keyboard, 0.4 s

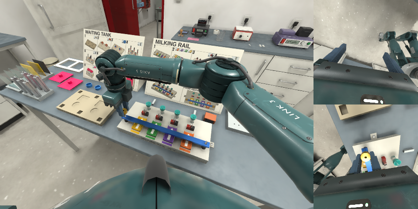R -136 375 334, 0 100 0, 37 0 93, 26. L -472 265 106, 0 100 0, 98 0 -19, 110. Base. Head 0 45. Camera 470, 0 71 70, 100 0 0

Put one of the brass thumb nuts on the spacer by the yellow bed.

R> f4 s1 x10
